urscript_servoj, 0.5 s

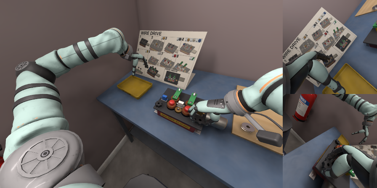R joints 82 44 -47 116 114 -88 23, 425 9 85, 0 0 -100, 5 100 0, 22, tips 13 20 104, 21 54 105, 6 56 105. L joints 83 96 -56 107 111 -72 43, 554 344 142, 0 0 -100, -97 22 0, 81, tips 13 10 103, 20 -89 104, 5 -90 105. Torso joints 160. Base. Camera 191 52 415, 54 47 -70, 55 -83 -13
servoj([1.4247, 0.7694, -0.8184, 2.0241, 1.9899, -1.5319, 0.4073]) # right
rq_move(185) # right
set_thumb([0.013, 0.020, 0.104]) # right
set_index([0.021, 0.054, 0.105]) # right
set_middle([0.006, 0.056, 0.105]) # right
servoj([1.4423, 1.6721, -0.9712, 1.8625, 1.9343, -1.2576, 0.7591]) # left
rq_move(0) # left
set_thumb([0.013, 0.010, 0.103]) # left
set_index([0.020, -0.089, 0.104]) # left
set_middle([0.005, -0.090, 0.105]) # left
set_torso([0.160])
set_base([0.000, 0.000, 0.0000])

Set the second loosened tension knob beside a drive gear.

servoj([1.4076, 0.7661, -0.8246, 2.0275, 1.9699, -1.5246, 0.3995]) # right
rq_move(181) # right
set_thumb([0.014, 0.019, 0.104]) # right
set_index([0.020, 0.056, 0.105]) # right
set_middle([0.005, 0.056, 0.105]) # right
set_base([0.000, 0.000, -0.0003])
